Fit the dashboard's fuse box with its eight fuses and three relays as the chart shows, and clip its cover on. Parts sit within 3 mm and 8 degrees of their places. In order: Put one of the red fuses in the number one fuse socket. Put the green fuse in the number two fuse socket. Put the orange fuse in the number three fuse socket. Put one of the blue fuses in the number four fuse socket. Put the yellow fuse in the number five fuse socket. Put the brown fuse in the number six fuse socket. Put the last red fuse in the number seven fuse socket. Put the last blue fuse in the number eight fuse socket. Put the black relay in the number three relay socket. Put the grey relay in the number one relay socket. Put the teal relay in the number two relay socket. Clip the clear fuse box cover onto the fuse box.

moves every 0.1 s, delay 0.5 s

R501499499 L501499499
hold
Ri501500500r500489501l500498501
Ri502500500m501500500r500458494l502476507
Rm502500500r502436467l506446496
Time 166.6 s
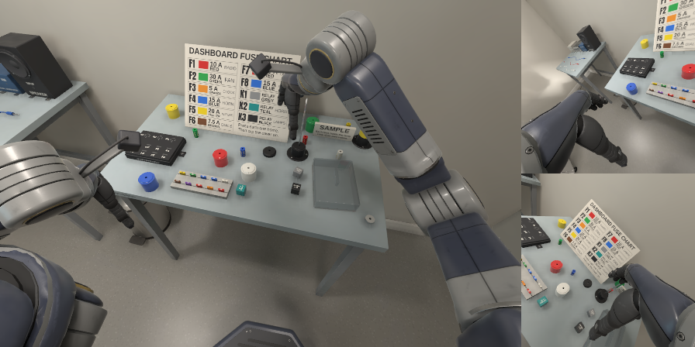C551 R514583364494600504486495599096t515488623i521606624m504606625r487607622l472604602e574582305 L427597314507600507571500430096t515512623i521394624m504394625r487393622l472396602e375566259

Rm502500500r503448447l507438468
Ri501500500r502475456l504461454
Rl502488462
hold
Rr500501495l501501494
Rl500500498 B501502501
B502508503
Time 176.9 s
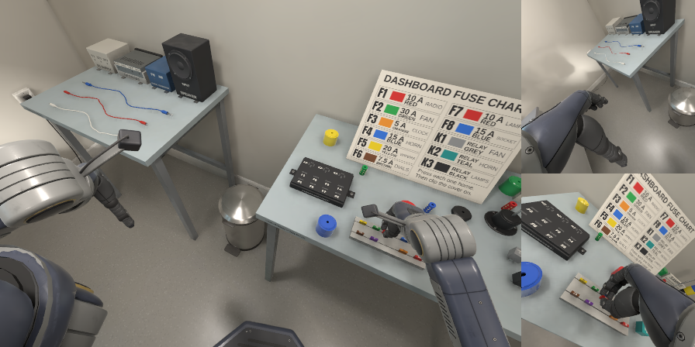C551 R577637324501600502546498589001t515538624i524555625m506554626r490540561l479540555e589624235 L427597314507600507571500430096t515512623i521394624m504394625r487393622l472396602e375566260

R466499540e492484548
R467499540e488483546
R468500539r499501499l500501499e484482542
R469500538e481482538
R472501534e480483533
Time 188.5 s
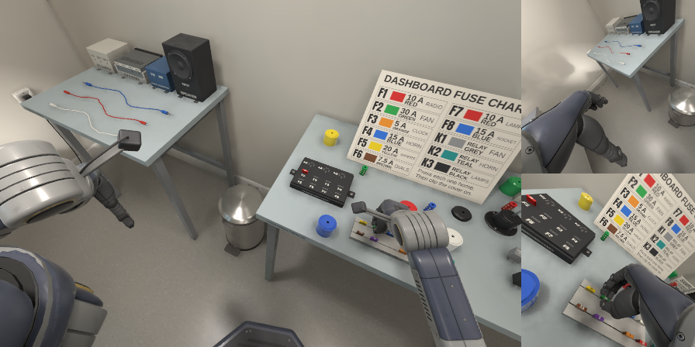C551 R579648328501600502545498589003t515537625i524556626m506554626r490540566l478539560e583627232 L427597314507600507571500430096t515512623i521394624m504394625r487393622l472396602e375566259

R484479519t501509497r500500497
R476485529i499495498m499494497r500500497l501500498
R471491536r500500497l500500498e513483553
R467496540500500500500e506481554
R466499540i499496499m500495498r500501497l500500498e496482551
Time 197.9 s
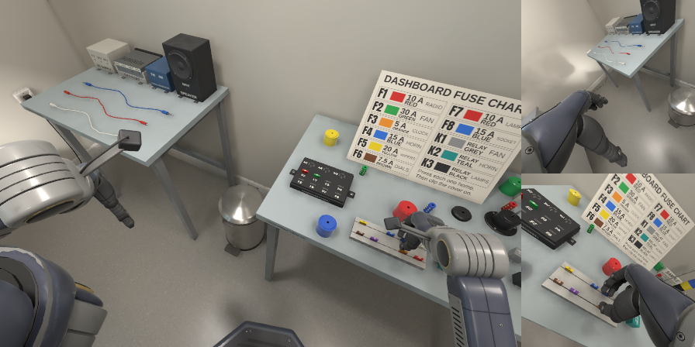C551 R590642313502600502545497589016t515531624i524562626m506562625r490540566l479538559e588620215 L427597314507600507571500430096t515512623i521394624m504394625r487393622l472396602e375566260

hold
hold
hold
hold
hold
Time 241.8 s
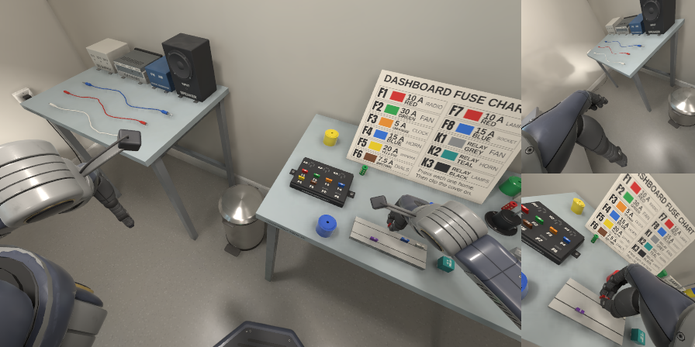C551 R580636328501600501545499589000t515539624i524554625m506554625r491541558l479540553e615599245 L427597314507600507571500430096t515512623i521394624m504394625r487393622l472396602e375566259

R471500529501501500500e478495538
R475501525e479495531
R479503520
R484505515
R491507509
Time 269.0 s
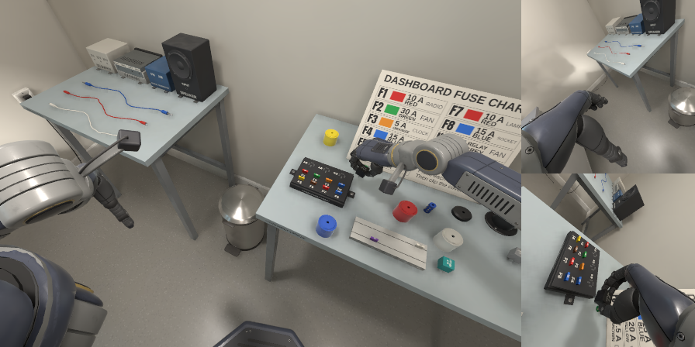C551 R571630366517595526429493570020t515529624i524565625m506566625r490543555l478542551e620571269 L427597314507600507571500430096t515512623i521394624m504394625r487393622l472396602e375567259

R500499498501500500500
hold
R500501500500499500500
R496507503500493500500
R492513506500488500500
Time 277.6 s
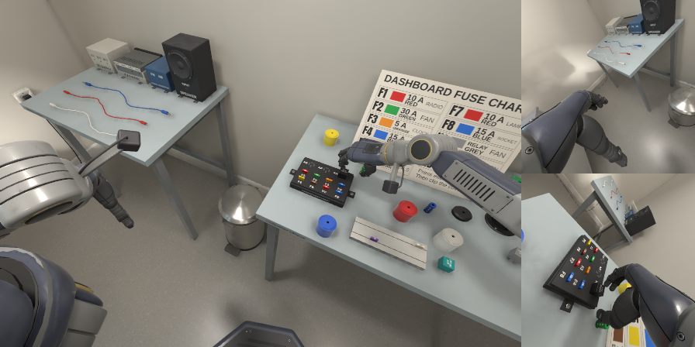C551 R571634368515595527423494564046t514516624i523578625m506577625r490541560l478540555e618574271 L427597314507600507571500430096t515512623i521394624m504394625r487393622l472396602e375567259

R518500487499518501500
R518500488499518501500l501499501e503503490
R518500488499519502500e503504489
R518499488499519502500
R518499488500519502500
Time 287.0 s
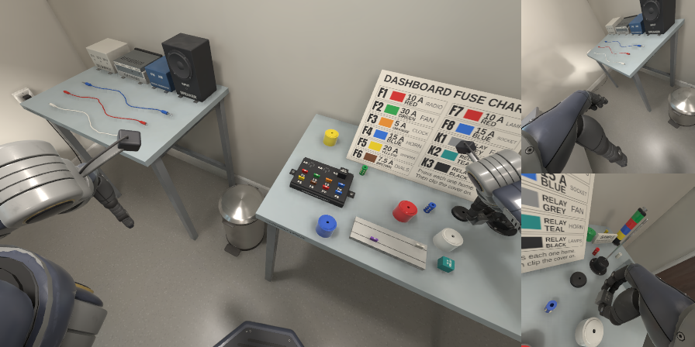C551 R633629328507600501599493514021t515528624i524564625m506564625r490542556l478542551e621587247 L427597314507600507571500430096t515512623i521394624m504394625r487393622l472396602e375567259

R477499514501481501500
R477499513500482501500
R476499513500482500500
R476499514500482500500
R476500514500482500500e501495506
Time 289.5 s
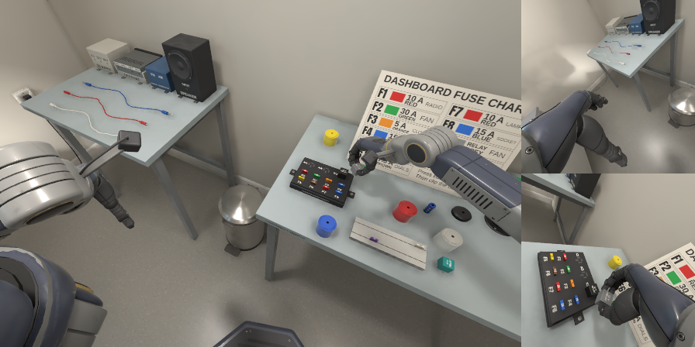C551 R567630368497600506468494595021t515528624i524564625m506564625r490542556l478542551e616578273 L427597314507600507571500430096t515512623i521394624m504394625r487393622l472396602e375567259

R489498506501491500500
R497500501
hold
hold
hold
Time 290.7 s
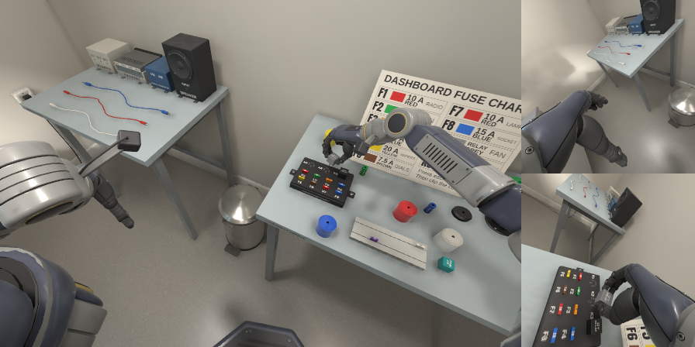C551 R554629377495600505437493577021t516528624i523564625m506564624r490543556l478542551e607579285 L427597314507600507571500430096t515512623i521394624m504394625r487393622l472396602e375567259

R480501512500484500500
R476503515500481500500
R478506514500481500500
R481511511500482500500
R485514507501485500500
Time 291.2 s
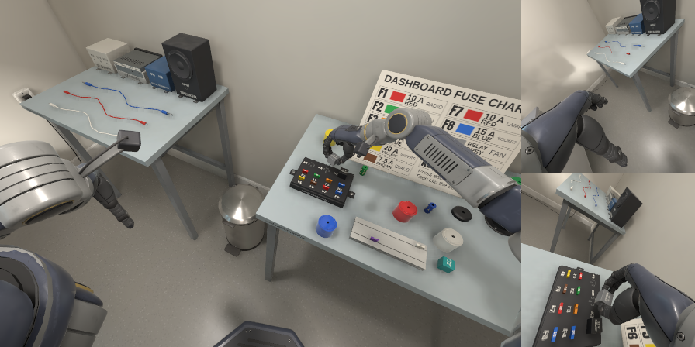C551 R552630378495600505433493574021t516528624i523564625m506564625r490543556l478542551e605580287 L427597314507600507571500430096t515512623i521394624m504394625r487393622l472396602e375567259

R492514503501491500500
R498511500
R501506499
hold
hold
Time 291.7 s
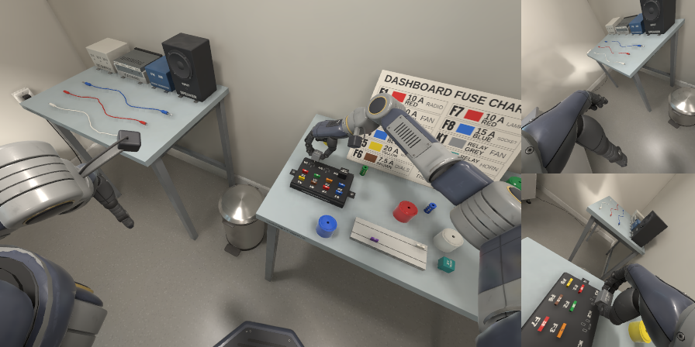C551 R541635384494600503412493548021t516528624i523564625m506564625r490543556l478542551e588581299 L427597314507600507571500430096t515512623i521394624m504394625r487393622l472396602e375567258

hold
hold
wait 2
R501501498501500498500
R500502497502500497500
hold
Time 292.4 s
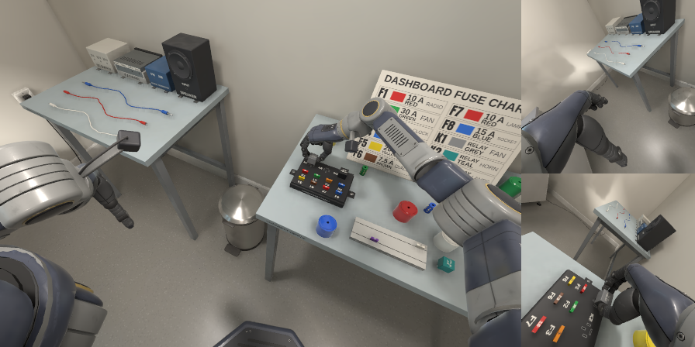C551 R541638385494600503411493546021t516528624i523564625m506564625r490543556l478542551e586582300 L427597314507600507571500430096t515512623i521394624m504394625r487393622l472396602e375567259

Ri499491498m499492497
R501499499
hold
hold
hold
hold
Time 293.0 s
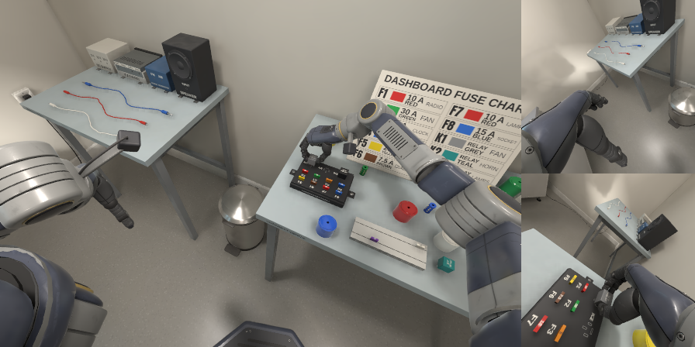C551 R541639384496600505411495546021t516528624i523564625m506564625r490543556l478542551e587583299 L427597314507600507571500430096t515512623i521394624m504394625r487393622l472396602e375567259

R501500499500499501500
R501502499499499502500
R501503499
R500503499
R500505498
R501506498
hold
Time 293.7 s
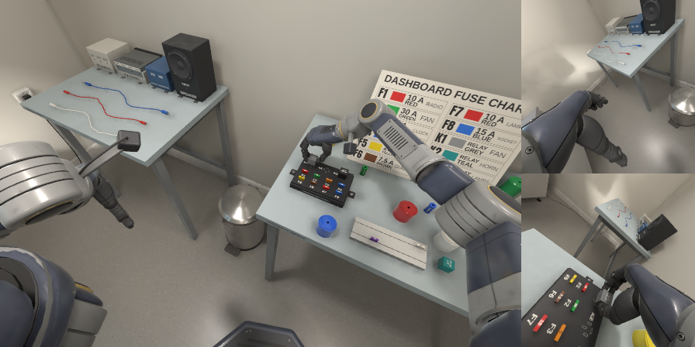C551 R541639385495600504411494545021t516528624i524564625m506564625r490543556l478542551e586583299 L427597314507600507571500430096t515512623i521394624m504394625r487393622l472396602e375567259

hold
hold
hold
hold
R501500499t500518494m500493497
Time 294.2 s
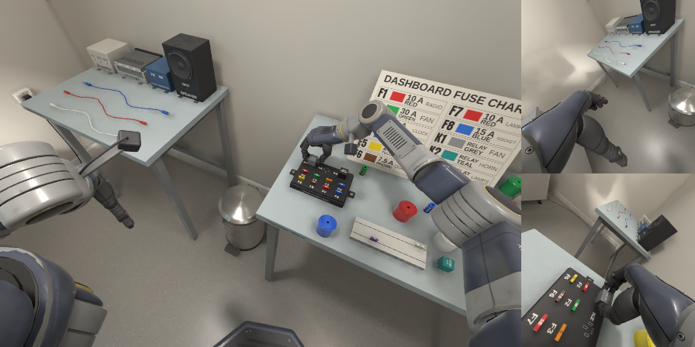C551 R541640385494600504411493545020t516528624i524564625m506564625r490543556l478542551e586583300 L427597314507600507571500430096t515512623i521394624m504394625r487393622l472396602e375567259

R501496499e502494502
R501496499
hold
hold
R500498498
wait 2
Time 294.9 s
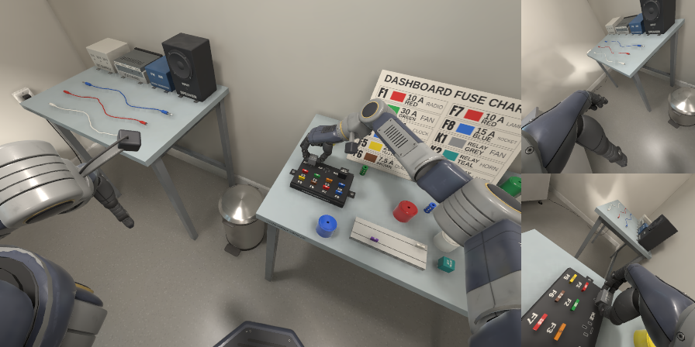C551 R541639385495600503411494545021t515528624i524564625m506565625r490543556l478542551e587582300 L427597314507600507571500430096t515512623i521394624m504394625r487393622l472396602e375566259

hold
R500501498499502501500
R500502498498504502500t502517495m500491497
R501503498499503502500
R501504498
R500504498
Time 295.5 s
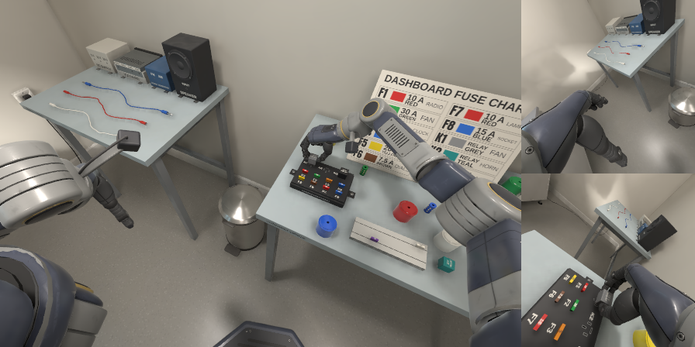C551 R541638385495600503411494545021t514528624i524564625m506565625r490543556l478542551e587582300 L427597314507600507571500430096t515512623i521394624m504394625r487393622l472396602e375567259

R500504499
hold
hold
R500505498t503521493i498489496m499490496
R500508498t504530488i498484494m499485493
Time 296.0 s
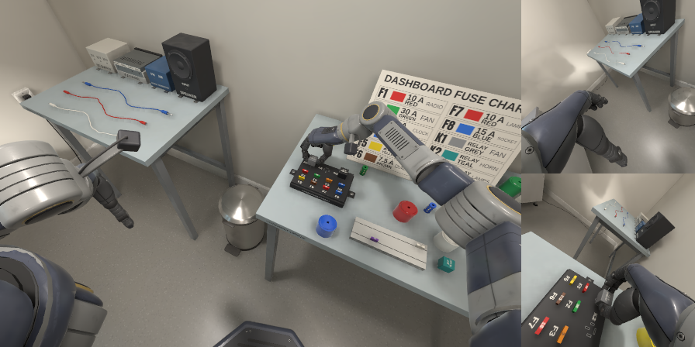C551 R541640384492600502413492548021t515528624i524564625m507565625r490543556l478542551e587583299 L427597314507600507571500430096t515512623i521394624m504394625r487393622l472396602e375567259

R501511498t505532487i498483494
R501514498t505533487i498483494m499484494
R500519497m499484494
R500522496
R500519496
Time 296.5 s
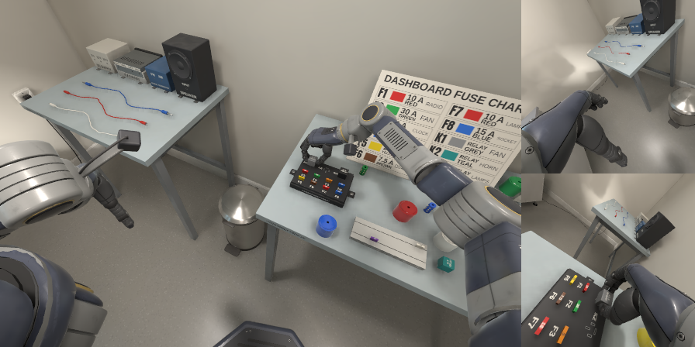C551 R541641385492600503413492548020t515529624i523563625m506564624r490543556l478542551e586584299 L427597314507600507571500430096t515512623i521394624m504394625r487393622l472396602e375567259

R500517497
R500509498
R500501498
R500499499t504533486
R500498498
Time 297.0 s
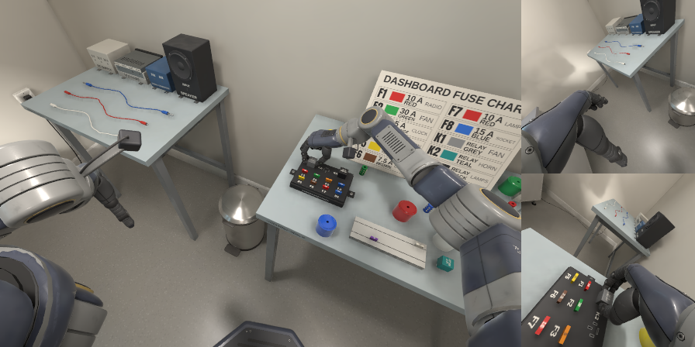C551 R541643386492600504413491548019t515529624i524563625m506564624r490543556l478542551e586585300 L427597314507600507571500430096t515512623i521394624m504394625r487393622l472396602e375567260

R500498498
hold
hold
hold
Rt501518495i498491498m500492497
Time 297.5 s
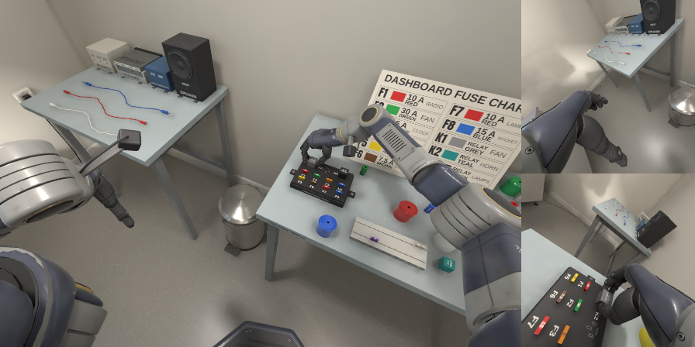C551 R541642384493600502413493548020t515528624i524563625m506564625r490543556l478542551e586584299 L427597314507600507571500430096t515512623i521394624m504394625r487393622l472396602e375566259

R500497498t500501500i500499500m500499500
Rt500499500i500501500m500501500
R501496498t500498500i500503500m500503500
R502486498t500497499i500504499m500504499
R504476496t500493500i500508500m500508500r500499502l500499501e511487497
R511472487503500498500t500490500i500511500m500510500r500499504l501497503e526488488
R519475476505500497500t500493500l500499504
R528483467506501497500r500499506l501499503
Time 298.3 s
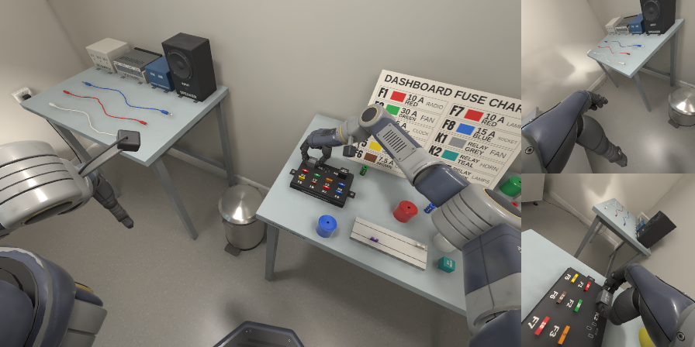C551 R541642384492600502413492548024t515526624i524565626m506565625r490543556l478542551e586584299 L427597314507600507571500430096t515512623i521394624m504394625r487393622l472396602e375566258

R533492461506501497500m500502500l500501504
R534497458506500496500r500499505l501499504
R534499458506500496500l501499504e531505453
R534500459506500496500
R534501459506500496500r500500501
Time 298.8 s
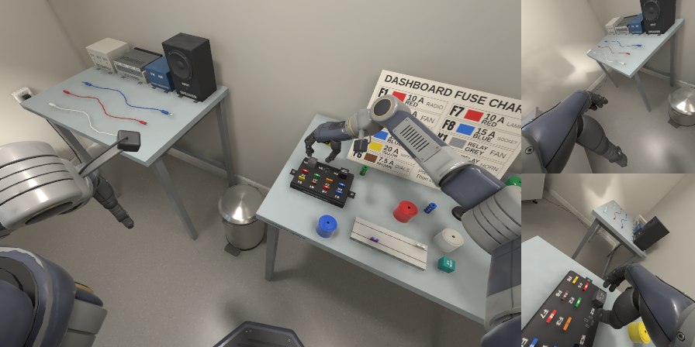C551 R547630378496600508413492548044t515517624i524577625m506576625r490542560l478540554e602581289 L427597314507600507571500430096t515512623i521394624m504394625r487393622l472396602e375567258

R533501459506500496500
R534500459506501496500e511507446
R534500459506501496500e506507445
R534500459506500496500e500509444
R534501459506500496500e495508445
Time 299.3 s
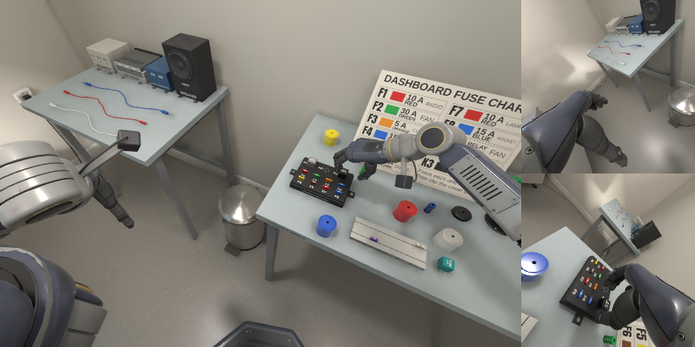C551 R566628356503598520413493548046t515516624i524577625m506577625r490540566l479539559e618586262 L427597314507600507571500430096t515512623i521394624m504394625r487393622l472396602e375567259

R534501459506500496500e490507446
R534500460506501496500e485508448
R532500462506501497500e482507453
R523501472504500498500
R513500484502500498500
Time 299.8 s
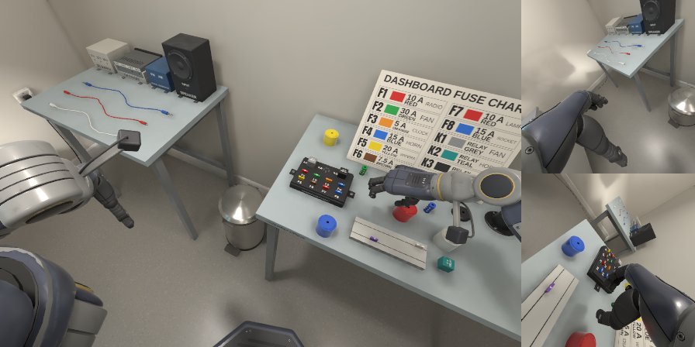C551 R585629335511594533413493548046t515516624i524577625m506577625r490540566l479539559e620591231 L427597314507600507571500430096t515512623i521394624m504394625r487393622l472396602e375567259

R508501490501500499500
R508501490501500499500
R508500490501500499500
R507499490502499499500e499492489
R504499491503498499500e515457485
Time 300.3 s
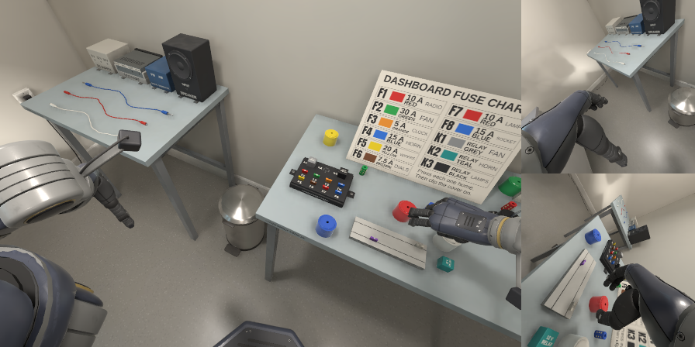C551 R601629317516589543413493549046t515516624i524577625m506577625r490540566l479539559e612594210 L427597314507600507571500430096t515512623i521394624m504394625r487393622l472396602e375567260

R508501489502500499500e525422484
R515506482502502499500e521408492
R520509477503502498500e510423496
R519513480504502497500e502454500
R512518486504501498500e500484500
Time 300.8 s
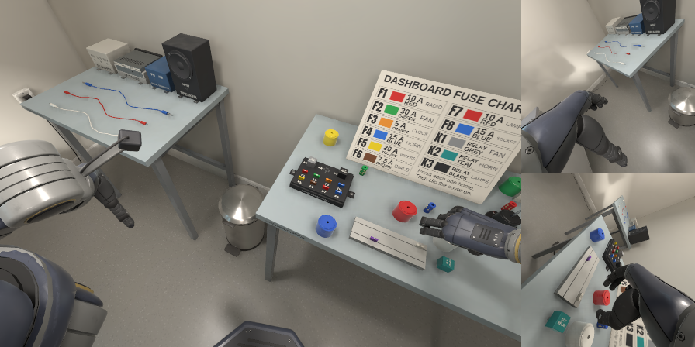C551 R605629313517587546412492547046t515516624i524577625m506577625r490540566l479539559e613587203 L427597314507600507571500430096t515512623i521394624m504394625r487393622l472396602e375567260

R506518492503500498500e500501500
R501514497e501508502
R499508500
R499502500
hold
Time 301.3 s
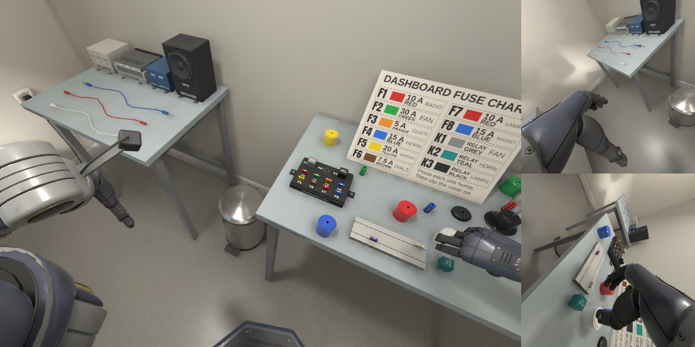C551 R613634304522584549413493549046t515516624i524577625m506577625r490540566l479539559e619555201 L427597314507600507571500430096t515512623i521394624m504394625r487393622l472396602e375567260

hold
hold
hold
hold
hold
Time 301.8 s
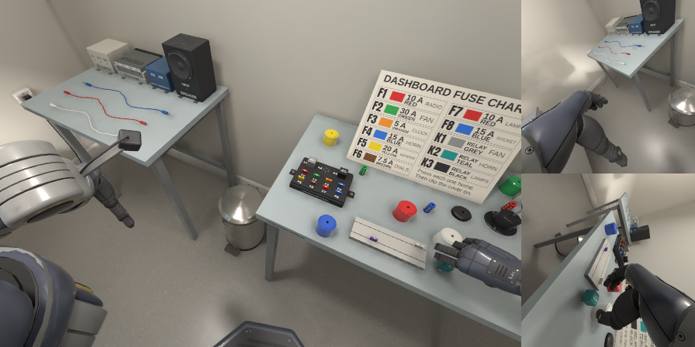C551 R614639303523583551413494549046t515516624i524577625m506577625r490540566l479539559e619557201 L427597314507600507571500430096t515512623i521394624m504394625r487393622l472396602e375567260

hold
hold
R499499500
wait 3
B494502500
B482506501
B469511502
B465512502
B471510501
R500500500 B486505500
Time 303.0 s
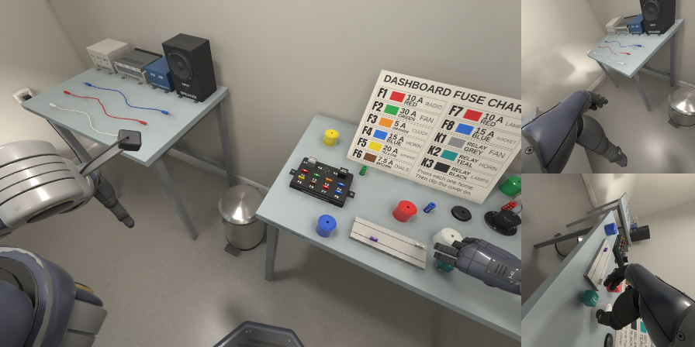C551 R614639303522583551413494549046t515516624i524577625m506577625r490540566l479539559e618557200 L427597314507600507571500430096t515512623i521394624m504394625r487393622l472396602e374567259

hold
hold
hold
hold
R497497495501500500500
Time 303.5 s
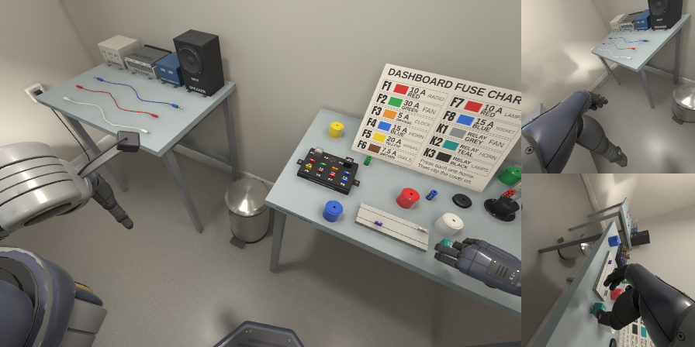C550 R614638304523582552413493549046t515516624i524577625m506577625r490540566l479539559e620557204 L427596315507599508571501430096t515512623i521394624m504394625r487393622l472396602e376567262

R498498497
hold
hold
hold
R503490504
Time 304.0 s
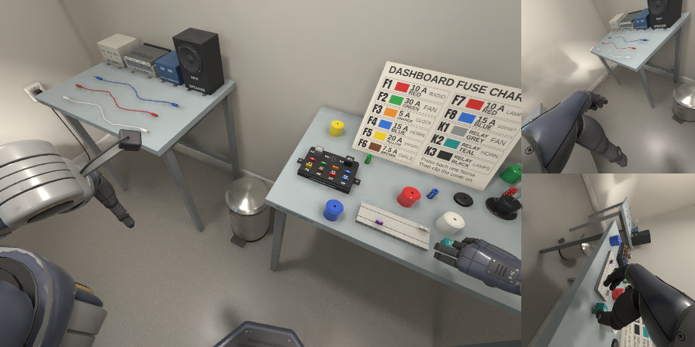C551 R614639302522583551413493549046t515516624i524577625m506577625r490540566l479539559e618557200 L427597314507600507571500430096t515512623i521394624m504394625r487393622l472396602e374567259

R506483510499500501500e504496508
R510489517493499504500e511497522
R514499522487499507500e518498540
R514504525486499508500e517501545
R512507522487499507500e513507540
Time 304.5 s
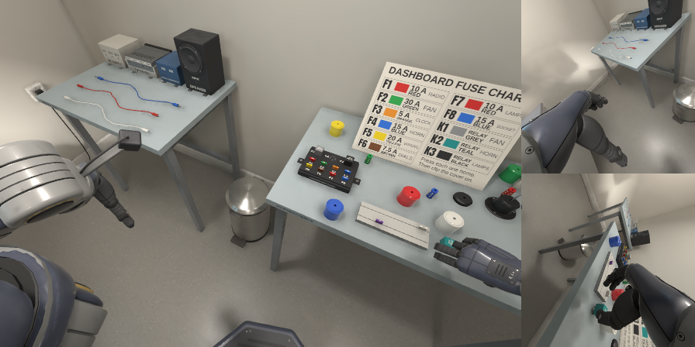C551 R614639303522583551413493549046t515516624i524577625m506577625r490540566l479539559e619557201 L427597314507600507571500430096t515512623i521394624m504394625r487393622l472396602e375567259

R508507514492500505500e507510527
R505505507496500502500e503508514
hold
R500500500
hold
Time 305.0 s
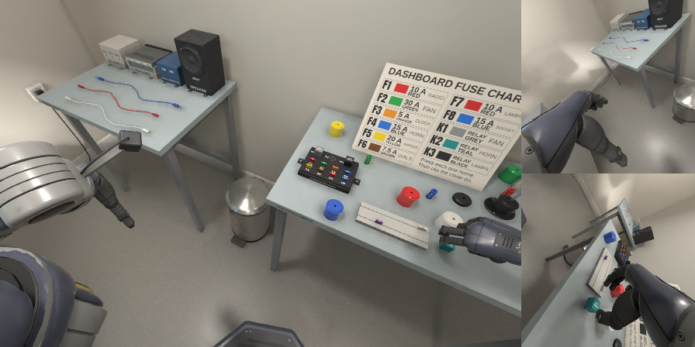C551 R620637313512593536413493548046t515516624i524577625m506577625r490540566l479539559e626557220 L427597314507600507571500430096t515512623i521394624m504394625r487393622l472396602e375567259

hold
hold
hold
hold
R499507498t500505500i500495500m500495500
